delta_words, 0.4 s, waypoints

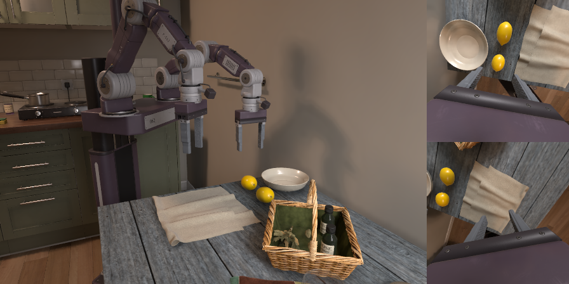R -68 271 901, 0 100 0, -48 0 -88, 59. L 138 336 1109, 0 100 0, -93 0 -36, 80. Camera 1297, 0 27 96, 100 1 0

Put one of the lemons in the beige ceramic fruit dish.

R down 66 L left 1 down 74 ccw 1
